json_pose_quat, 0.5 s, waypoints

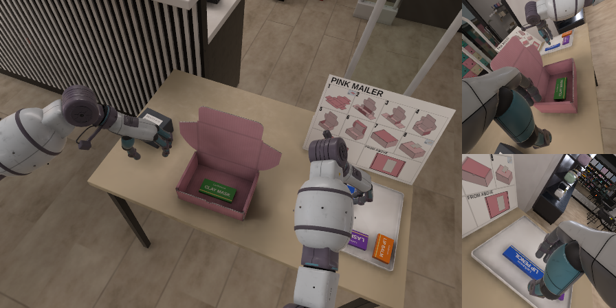R 870 -408 91, -1 -1 -100, 16 -99 1, 50, tips 21 23 153, 30 93 155, 6 93 155. L 692 202 200, 5 -7 -100, -55 83 -9, 66, tips 21 -15 153, 30 -101 154, 6 -101 155. Base. Camera 290 -219 993, 52 20 -83, 40 -92 3
{"right": {"position": [0.870, -0.408, 0.091], "rotation": [0.007, 0.997, 0.078, -0.004], "gripper": 0.050, "thumb": [0.021, 0.023, 0.153], "index": [0.030, 0.093, 0.155], "middle": [0.006, 0.093, 0.155]}, "left": {"position": [0.692, 0.202, 0.200], "rotation": [0.012, -0.290, 0.956, -0.041], "gripper": 0.066, "thumb": [0.021, -0.015, 0.153], "index": [0.030, -0.101, 0.154], "middle": [0.006, -0.101, 0.155]}, "base": [0.000, 0.000, 0.000]}

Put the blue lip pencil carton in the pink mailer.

{"right": {"position": [0.888, -0.438, 0.085], "rotation": [0.016, 1.000, -0.003, 0.000], "gripper": 0.049, "thumb": [0.022, 0.023, 0.153], "index": [0.031, 0.093, 0.155]}, "left": {"position": [0.691, 0.202, 0.201], "rotation": [0.012, -0.290, 0.956, -0.042], "thumb": [0.021, -0.014, 0.153], "middle": [0.005, -0.102, 0.155]}}
